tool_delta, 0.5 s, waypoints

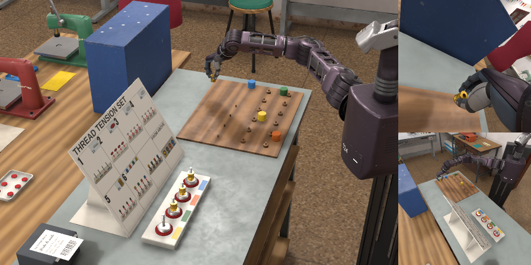R 36 1027 1877, -1 100 1, -66 -1 75, 11, tips 12 28 104, 19 51 105, 5 53 105, -9 35 47, -18 35 43. Base. Camera 1127, -1 57 82, 100 2 0

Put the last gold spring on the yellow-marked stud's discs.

R662377490501500467489t501515495i499493498m501492496r500500500l500500500 B500500500
